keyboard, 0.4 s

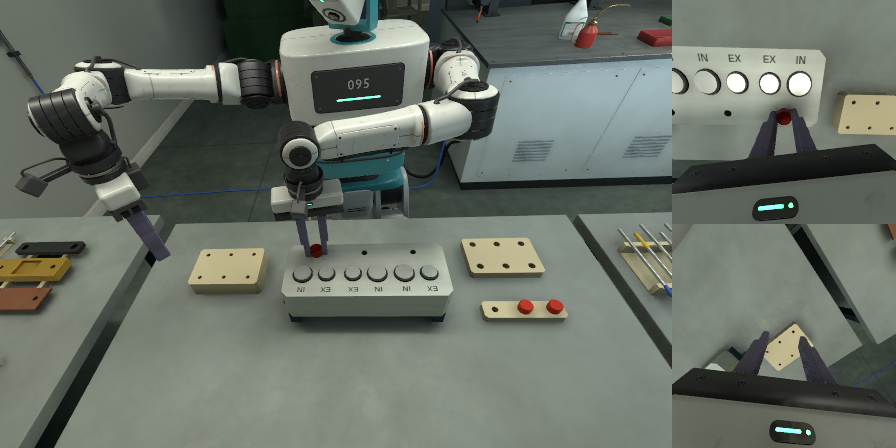R -376 437 407, 0 100 0, -64 0 77, 55. L -79 530 455, 0 100 0, -99 0 -13, 25. Base. Camera 664, -5 71 71, 100 7 0

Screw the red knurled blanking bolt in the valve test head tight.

L> d1 f1 e47 x25
